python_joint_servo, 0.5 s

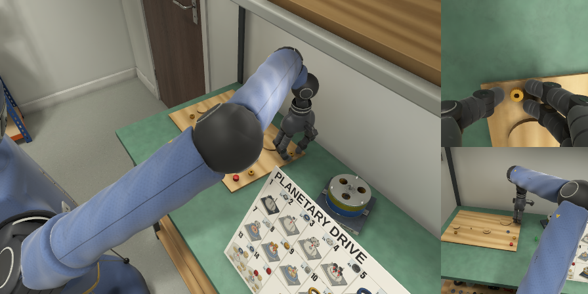R joints 131 19 -133 82 -69 41 -27, 879 -181 35, 0 0 -100, -99 13 0, 26, tips 0 -25 177, 15 23 178, -15 23 178. Torso joints 340. Base. Camera 293 -747 844, 34 62 -71, 87 -49 -2
arm.servo_j([2.295, 0.339, -2.328, 1.437, -1.206, 0.721, -0.474])
arm.gripper.move(0.026)
arm.move_thumb(0.000, -0.025, 0.177)
arm.move_index(0.015, 0.023, 0.178)
arm.move_middle(-0.015, 0.023, 0.178)
torso.move(0.340)
base.move(0.000, 0.000, 0.000)

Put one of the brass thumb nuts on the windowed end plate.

arm.servo_j([2.287, 0.340, -2.327, 1.436, -1.202, 0.716, -0.472])
arm.gripper.move(0.021)
arm.move_thumb(0.000, -0.021, 0.176)
arm.move_index(0.015, 0.019, 0.178)
arm.move_middle(-0.015, 0.019, 0.178)
